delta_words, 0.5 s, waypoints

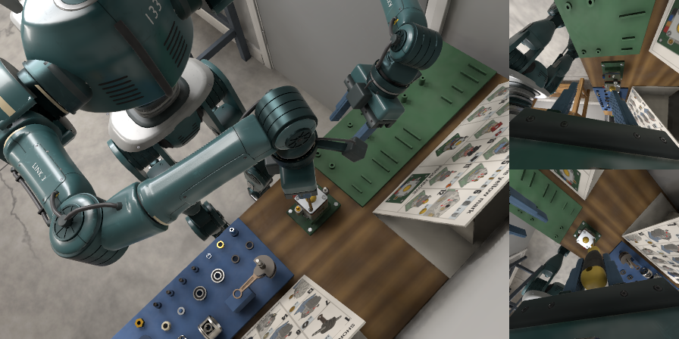R -51 647 266, 0 100 0, 6 0 -100, 33. L 28 728 400, -55 81 -20, 35 0 -94, 60. Base. Camera 888, -18 89 41, 98 20 0

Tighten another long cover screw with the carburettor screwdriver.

R left 2 down 4 away 1 cw 35 close 33 L right 0 B500500500
